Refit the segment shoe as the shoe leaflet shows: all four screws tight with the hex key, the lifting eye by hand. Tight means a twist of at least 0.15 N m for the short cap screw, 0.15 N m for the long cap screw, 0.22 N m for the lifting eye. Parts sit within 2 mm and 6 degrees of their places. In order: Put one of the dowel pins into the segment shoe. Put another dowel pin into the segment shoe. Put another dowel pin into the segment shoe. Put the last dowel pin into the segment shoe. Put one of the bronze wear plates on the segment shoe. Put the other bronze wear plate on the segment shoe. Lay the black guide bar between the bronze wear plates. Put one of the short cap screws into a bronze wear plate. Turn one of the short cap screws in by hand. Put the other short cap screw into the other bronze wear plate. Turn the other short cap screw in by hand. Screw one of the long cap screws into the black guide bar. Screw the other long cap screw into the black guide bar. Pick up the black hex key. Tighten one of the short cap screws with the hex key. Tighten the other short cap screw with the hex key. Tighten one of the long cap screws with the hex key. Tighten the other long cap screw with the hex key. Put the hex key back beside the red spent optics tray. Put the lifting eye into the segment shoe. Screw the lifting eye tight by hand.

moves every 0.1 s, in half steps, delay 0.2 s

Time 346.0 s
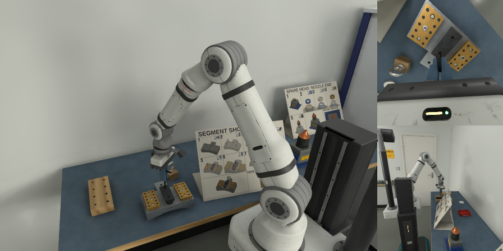C529 R475674452500600500457500410006e522544414

R500500500500398500500
R500500500500392500500
R500500500500390500500
R500500500500388500500
R500500500500388500500
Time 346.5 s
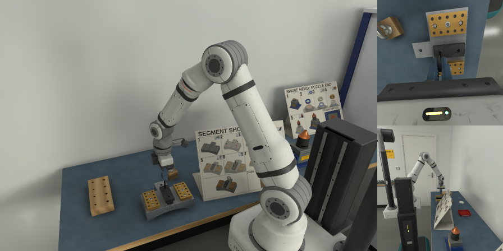C529 R475673452500600500545500411006e522544414

R500500500500390500500
R500500500502390500500
R500500500502390500500
R500500498500388498500
R500500500500388498500
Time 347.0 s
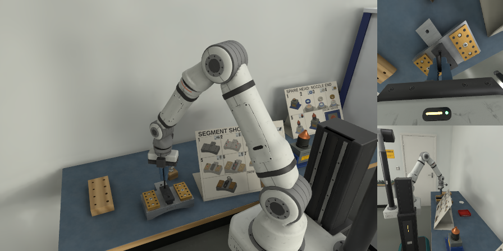C529 R475673452500600500600501494006e523544414

R500500500500390500500
R500498500500390500500
R500498500502388500500
R500500500502388500500
R500500500500390498500
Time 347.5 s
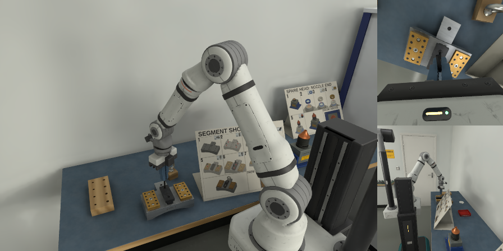C529 R475673451500600500564500577006e522544414

R500500500500390498500
R500500500500388500500
R502500500500388500500
R502498500500390500500
R500500500502390500500
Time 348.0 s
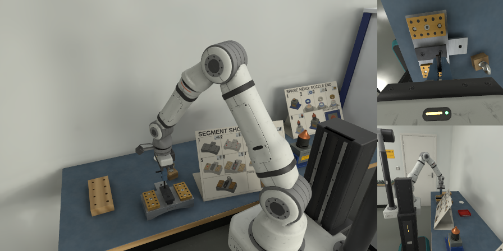C529 R475673451500600500456500590006e522544414

R500500500502388500500
R500500500500388500500
R500498500500398500500
R500500500500436500500
R500500500500476500500
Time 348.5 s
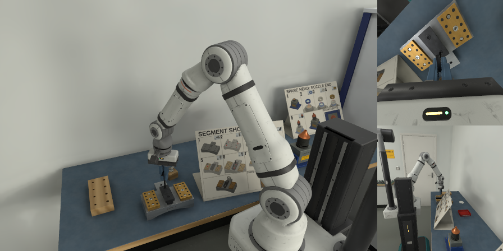C529 R475673452500600500400500508006e522544414

hold
hold
hold
R500504500
R500508500
R500508500
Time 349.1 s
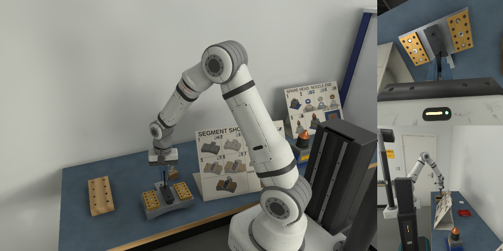C529 R475673452500600500401500489006e522544414

R500504498
R500502498
R500504500
R500504500498522500500
R500502500498552500500
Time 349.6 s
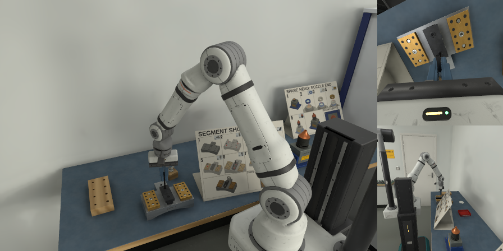C529 R475675452500600500401500489006e522544414

R500500498500580500500
R500500498500600500500
R500500498500608500500
R500500500498610500500
R500500500498612500500
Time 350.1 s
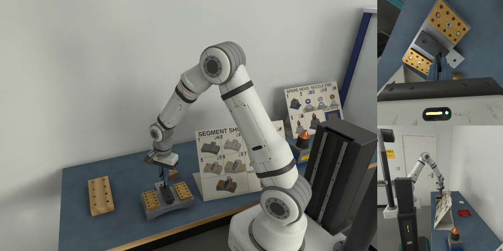C529 R475675452500600500410500543006e521545414

R500500500498612502500
R500500498500610502500
R500500498500610500500
R500500500498612500500
R500500500498612502500
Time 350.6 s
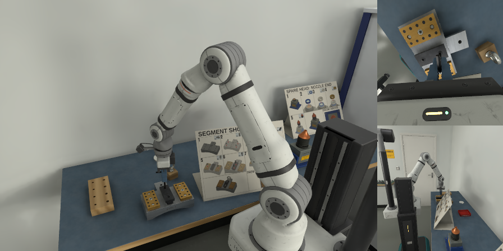C529 R475675452500600500501500600006e521545414

R500500500498610502500
R500500500500610500500
R498500500500612500500
R500500500500612500500
R500500500498610502500
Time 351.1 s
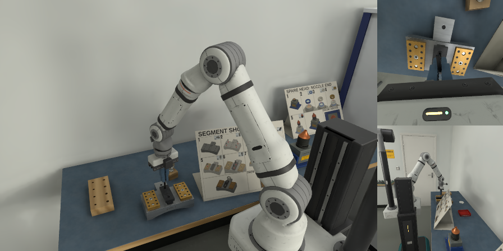C529 R475675452500600500587500549006e521545415

R500500500500610502500
R500500500500610500500
R500500500500610500500
R500500500500612502500
R500500500500612502500
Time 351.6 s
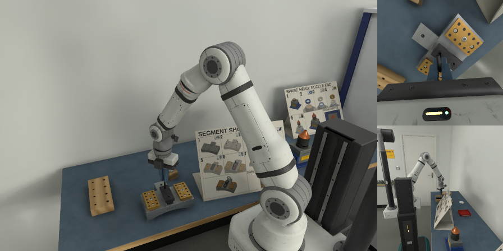C529 R475675452500600500591500459006e521545414

R500498500500610500500
R500498500498610500500
R500498500500612500500
R500498500500610500500
R500498500500578500500
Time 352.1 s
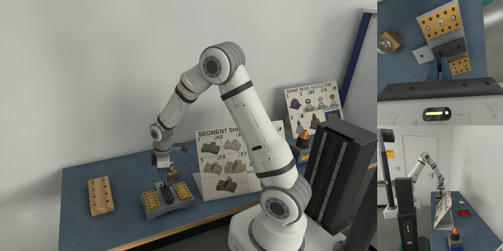C529 R475675452500600500500500400006e521545415

R500498500500534502500
hold
R500498500500500500500
hold
hold
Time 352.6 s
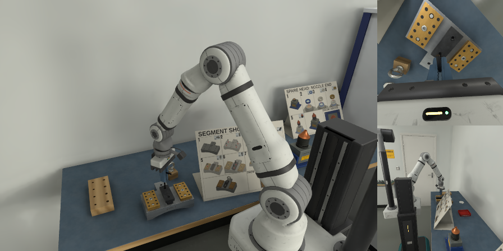C529 R475675452500600500456500410006e521545414

R500494500
R500488498
R500488498500478500500
R500494498500446500500
R500500500500418500500
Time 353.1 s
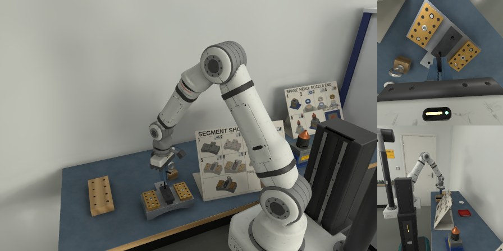C529 R475674451500600500458500409006e522544414

R500500500500402500500
R502500500500394500500
R500500500500390500500
R500500500500388500500
R500500500502388500500
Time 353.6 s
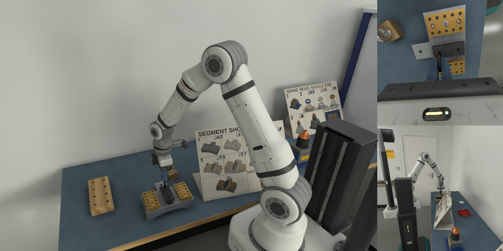C529 R475673451500600500539500408006e522544414

R500500500502390500500
R500498500500390498500
R500498500500390498500
R500500500500388500500
R500500500500388500500
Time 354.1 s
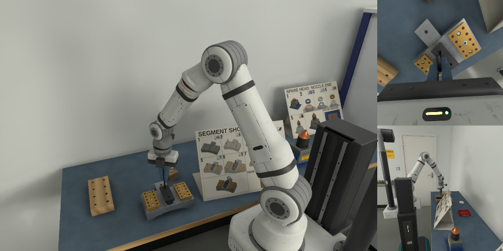C529 R475673451500600500599500488006e522544414

R500500500500390500500
R500500500500390500500
R502500500502388500500
R500500500502388500500
R500500500502390498500
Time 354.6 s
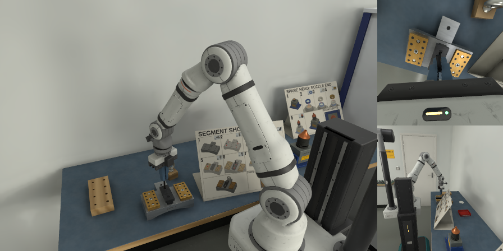C529 R475674451500600499561501579006e522544414

R500500500500390498500
R500498500500388500500
R500498500500388500500
R500500500500390500500
R500500500500390500500
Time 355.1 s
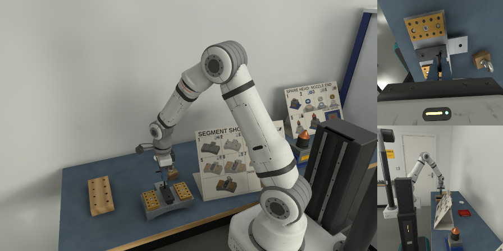C529 R475673451500600500462500592006e522544414

R500500502502390500500
R500500500502388500500
R500500500500390500500
R500500500500422500500
R500498500500466500500
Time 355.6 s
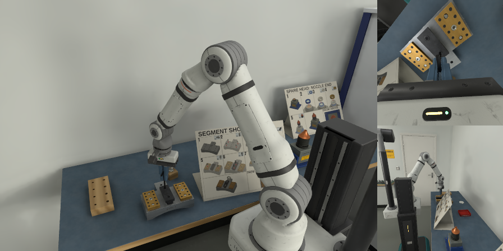C529 R475674451500600500401500513006e522544414

hold
R500500500
hold
R502504500
R500508500
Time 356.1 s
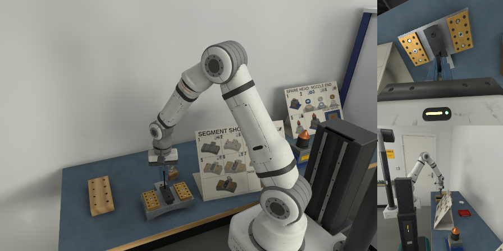C529 R475674451500600500401500488006e522544414

R500508500
R500500500
hold
hold
hold
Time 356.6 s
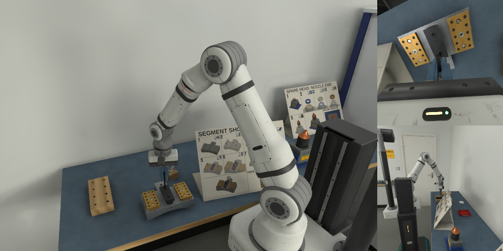C529 R475674451500600500401500489006e522544414

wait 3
R500500502
R498502502
R498502502500502500500
R500502500500508500500
R500502500502500500500
R500504500502486500500
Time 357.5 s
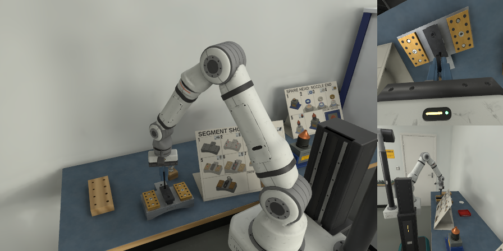C529 R475675452500600500401500489006e522545414

R500502500500488500500
R500502500500502500500
R500502500500506500500
R500504500500504500500
hold
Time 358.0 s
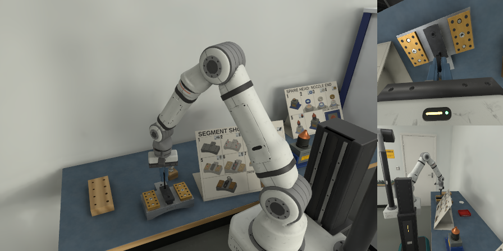C529 R475675452500600500401500487006e521545414

hold
hold
R500502500500506500500
R500502500500540500500
R500502500500578500500
R500502500500596500500
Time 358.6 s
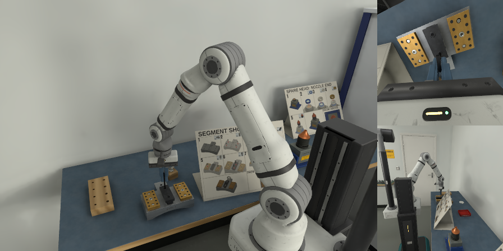C529 R475675452500600500401500490006e521545415

R500502500500600500500
R500502500498600500500
R500502500498600502500
R500502500500600502500
R500502500500600500500
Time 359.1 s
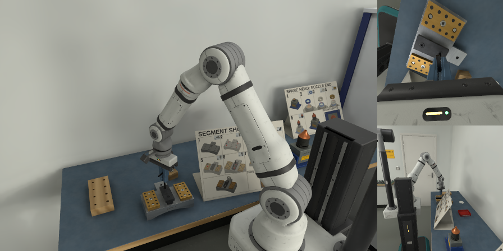C529 R475675452501600500426501567006e521545415

R500502500500600500500
R500502500500600500500
R500502500500600500500
R500502500498600500500
R500500500498600502500
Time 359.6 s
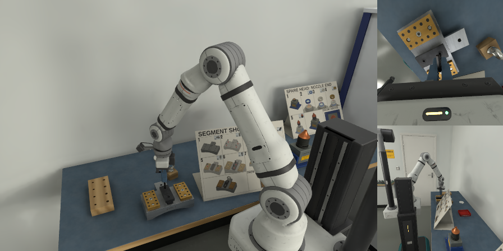C529 R475676452500600500509500600006e521545415

R500500500500600502500
R498500500500598500500
R498500500500598500500
R498500500500598500500
R500500500500594502500
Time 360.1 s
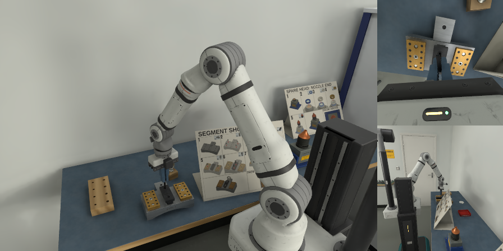C529 R475676452500600500585500552006e521545415

R500500500500570502500
R500500500500542502500
R500500500500530500500
R500500500500528500500
R500500500500526500500
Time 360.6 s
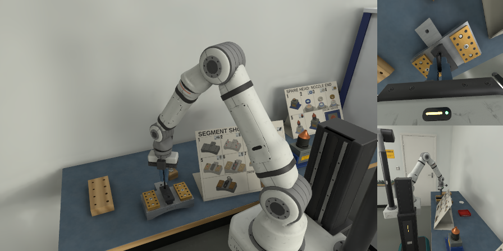C529 R475676452500600500599500484006e521545415

R500500500500526500500
R500500500500528500500
R500500500500528502500
R500500500500528502500
R500500500500526502500
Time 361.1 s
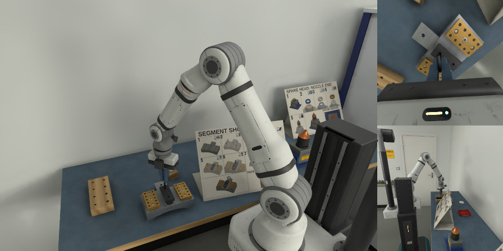C529 R475676452500600500591500459006e521545415

R500500500500516500500
hold
R500500500500504502500
hold
hold
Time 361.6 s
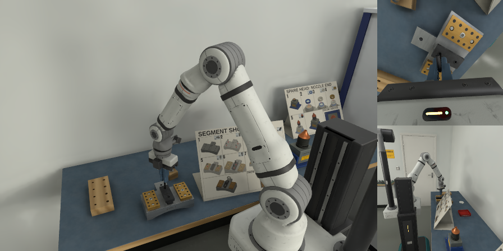C529 R475676452500600500583500445006e521545415

R500500500500488502500
R500500500500476502500
R500494500500482500500
R498488500500486500500
R498488500500456500500
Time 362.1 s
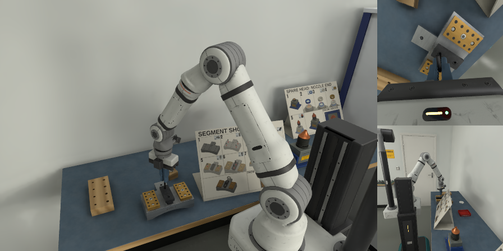C529 R475676452499600500586500449006e521545415

R500494500500420500500
R500500500500400498500
R500500500500392498500
R500500500500390500500
R500500500502390500500
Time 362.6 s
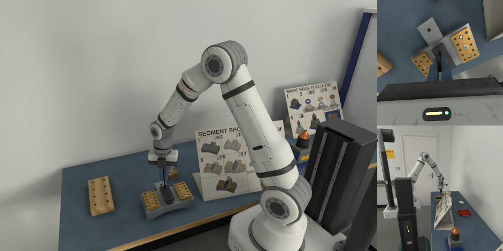C529 R475674452500600500600500503006e522544414

R500500500502390500500
R500500500500388498500
R502500502500388498500
R500500500500396500500
R500500500500430500500
